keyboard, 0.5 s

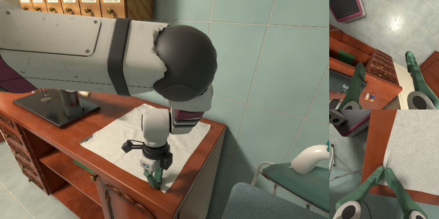R -20 451 368, 0 100 1, 52 -1 86, 1. L -954 256 564, 0 100 0, -97 0 -22, 100. Camera 465, 1 49 87, 100 -1 0

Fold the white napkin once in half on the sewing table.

R> d2 w2
